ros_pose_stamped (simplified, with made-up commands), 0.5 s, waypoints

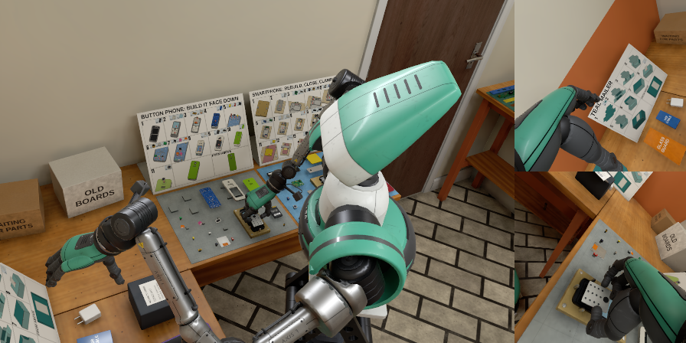R 216 -359 854, 4 -1 -100, 84 54 3, 20, tips 17 22 107, 17 70 108, 6 44 67, -10 41 60, -21 40 54. L 530 277 1293, 0 0 -100, -100 0 0, 96, tips 15 12 123, 21 -106 124, 4 -106 125, -13 -107 122, -28 -104 102. Base. Camera 237 854 2098, 0 -76 -64, -99 -9 11
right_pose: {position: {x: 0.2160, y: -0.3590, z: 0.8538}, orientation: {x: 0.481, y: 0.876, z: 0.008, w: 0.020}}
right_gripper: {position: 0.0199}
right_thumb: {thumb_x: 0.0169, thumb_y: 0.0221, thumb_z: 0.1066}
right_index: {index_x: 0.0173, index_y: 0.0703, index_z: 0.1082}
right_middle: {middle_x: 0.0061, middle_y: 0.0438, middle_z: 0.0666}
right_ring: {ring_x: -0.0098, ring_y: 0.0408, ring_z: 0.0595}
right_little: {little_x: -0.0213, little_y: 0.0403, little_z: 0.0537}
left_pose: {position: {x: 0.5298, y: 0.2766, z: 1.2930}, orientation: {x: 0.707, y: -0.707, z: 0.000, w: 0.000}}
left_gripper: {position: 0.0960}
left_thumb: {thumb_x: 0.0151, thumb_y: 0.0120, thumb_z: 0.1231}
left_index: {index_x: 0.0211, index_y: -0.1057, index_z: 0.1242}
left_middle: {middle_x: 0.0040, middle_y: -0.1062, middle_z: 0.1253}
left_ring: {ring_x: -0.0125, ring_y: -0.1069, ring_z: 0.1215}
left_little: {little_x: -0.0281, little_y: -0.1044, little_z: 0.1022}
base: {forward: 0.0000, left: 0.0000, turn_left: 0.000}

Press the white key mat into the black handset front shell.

right_pose: {position: {x: 0.2160, y: -0.3561, z: 0.8503}, orientation: {x: 0.479, y: 0.877, z: 0.022, w: -0.004}}
right_gripper: {position: 0.0053}
right_thumb: {thumb_x: 0.0164, thumb_y: 0.0246, thumb_z: 0.1052}
right_index: {index_x: 0.0169, index_y: 0.0664, index_z: 0.1067}
right_middle: {middle_x: 0.0061, middle_y: 0.0438, middle_z: 0.0665}
right_ring: {ring_x: -0.0099, ring_y: 0.0410, ring_z: 0.0594}
right_little: {little_x: -0.0209, little_y: 0.0402, little_z: 0.0536}
left_pose: {position: {x: 0.5298, y: 0.2765, z: 1.2929}, orientation: {x: 0.707, y: -0.707, z: 0.000, w: 0.000}}
base: {forward: 0.0000, left: 0.0002, turn_left: 0.000}
